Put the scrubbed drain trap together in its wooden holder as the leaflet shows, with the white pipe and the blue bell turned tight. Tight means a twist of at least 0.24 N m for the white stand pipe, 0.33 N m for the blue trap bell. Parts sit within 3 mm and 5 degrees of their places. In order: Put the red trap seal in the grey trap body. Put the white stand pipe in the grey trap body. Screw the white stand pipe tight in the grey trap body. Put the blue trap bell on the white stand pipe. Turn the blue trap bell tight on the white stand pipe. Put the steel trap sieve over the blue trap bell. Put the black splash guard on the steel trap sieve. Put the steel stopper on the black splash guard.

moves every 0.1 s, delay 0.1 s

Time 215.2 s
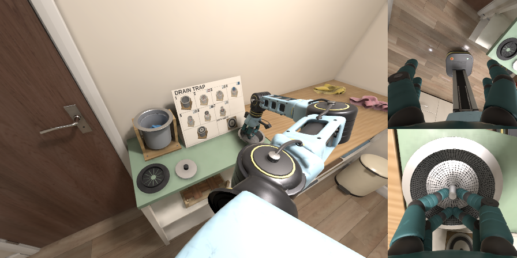C541 R579636391501600500420501440008t519488630i519513631m481506628r481494628e588556319 L401560263500600500557500582112t519566631i519434631m481434631r481566631e399536193 E444541

R499469499
R500462498
R500463498
R500469497
R499481498e501500499
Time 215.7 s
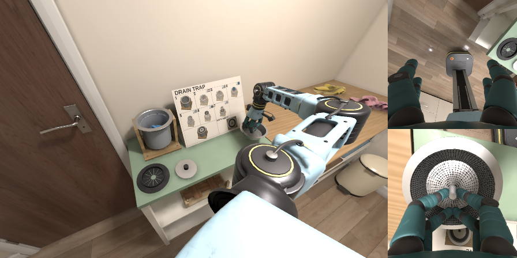C541 R579624391501600501420501440008t519488630i519513631m481506628r481494628e589554316 L401560263500600500557500582112t519566631i519434631m481434631r481566631e399536193 E444541

hold
hold
hold
hold
R494491494
R485482489
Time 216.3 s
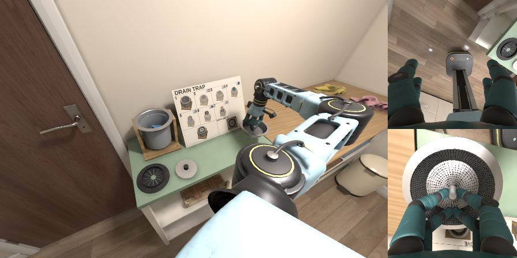C541 R578620391501600500420501440008t519488630i519513631m481506628r481494628e590554316 L401560263500600500557500582112t519566631i519434631m481434631r481566631e399536193 E444541

R470473483
R456469479
R447467478499500501500e501497498
R442468479e498498503
R441468481e494499510
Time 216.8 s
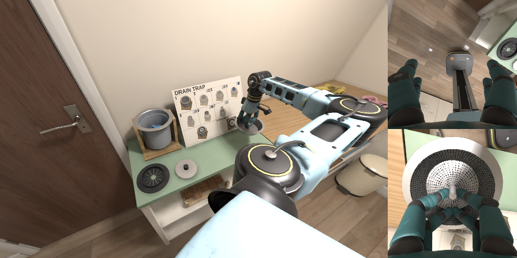C541 R565610385501600501420501440008t519488630i519513631m481506628r481494628e591551313 L401560263500600500557500582112t519566631i519434631m481434631r481566631e399536193 E444541

R439469483e491500515
R437470485e486500522
R436471487e481502528
R435473490e475502533
R435474492e470504536
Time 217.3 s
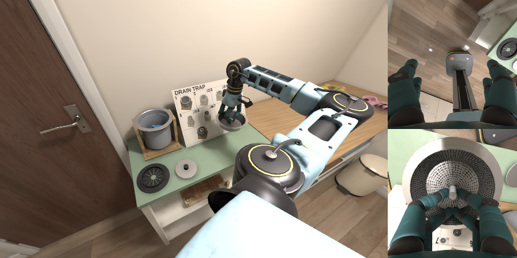C541 R540597379501600500420501441008t519488630i519513631m481506628r481494628e587551319 L401560263500600500557501582112t519566631i519434631m481434631r481566631e399536193 E444541

R434476494
R433478495
R432480495500500500500
R432481496
R431483498
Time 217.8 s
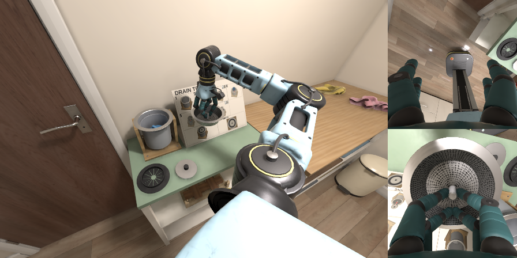C541 R512587377501600500420500440008t519488630i519513631m481506628r481494628e572553335 L402560263500600500557501582112t519566631i519434631m481434631r481566631e399536193 E444541

R431485500
R431489503
R431492506
R431497509
R432502510
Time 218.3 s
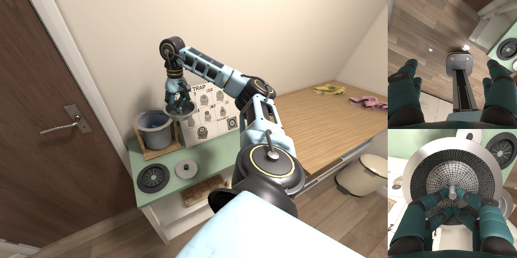C541 R485582377501600499420500441008t519488630i519513631m481506628r481494628e546554347 L402560263500600500557501582112t519566631i519434631m481434631r481566631e400536193 E444541

R438511511e439496500
R445520511
R459531509
R471539506
R485540504
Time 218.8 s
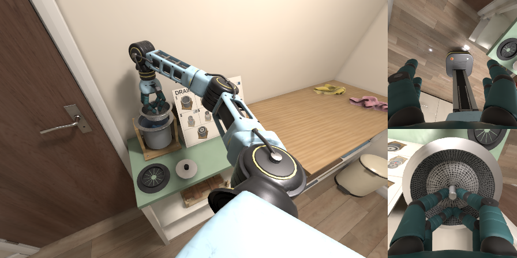C541 R457587382501600499420500441008t519488630i519513631m481506628r481494628e521553347 L402560263500600500557500582112t519566631i519434631m481434631r481566631e400536193 E444541

R494536502
R500529501
R502524500
R502520499
R501516499
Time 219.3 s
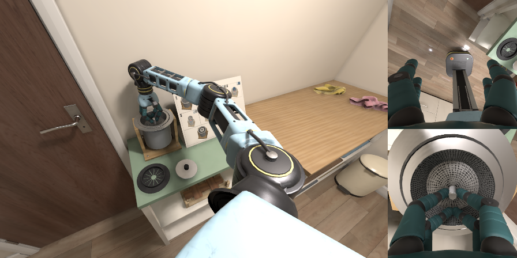C541 R453602384501600500420500441008t519488630i519513631m481506628r481494628e519558347 L402560262500600500557500582112t519566631i519434631m481434631r481566631e400536193 E444541

R501511499
hold
hold
hold
hold
